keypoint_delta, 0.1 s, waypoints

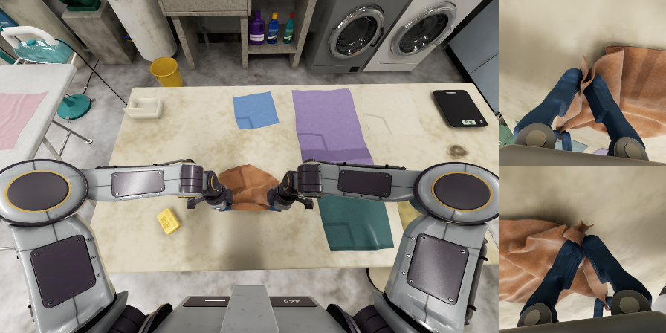R 83 601 86, -24 95 -20, 0 -20 -98, 2. L -80 601 86, 24 95 -20, 0 21 98, 2. Base. Head 0 69. Camera 1479, 0 93 36, 100 0 0

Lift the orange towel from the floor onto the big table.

R499499500501500495501501504 L500500499500498496500500505 B456500500 E505500
